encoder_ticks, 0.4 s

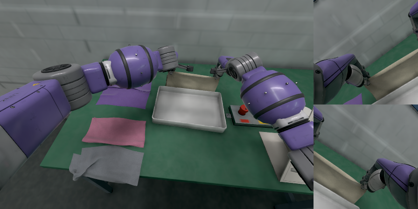R joints 70 23 -43 73 18 -54 35, 702 -145 130, 29 2 -96, 96 4 29, 0, tips 16 39 125, 24 47 125, 6 48 126, -10 43 56. L joints 88 20 -79 71 20 -58 69, 695 61 130, 29 1 -96, -95 -4 -29, 0, tips 13 -39 125, 23 -46 124, 7 -49 126, -10 -44 56. Torso joints 475. Base. Head 12 50. Camera 139 16 540, 63 13 -77, 21 -98 0
2845,2305,1557,2882,2254,1432,2441,0,16,39,125,24,47,125,6,48,126,-10,43,56,3051,2274,1152,2858,2275,1390,2831,0,13,-39,125,23,-46,124,7,-49,126,-10,-44,56,475,0,0,2048,2184,2618

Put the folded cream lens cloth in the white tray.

2790,2334,1557,2957,2245,1397,2463,0,21,84,97,16,26,113,3,26,110,-10,43,56,3024,2304,1133,2937,2269,1347,2867,0,22,-86,96,16,-26,113,3,-26,110,-10,-43,56,476,0,0,2048,2184,2617
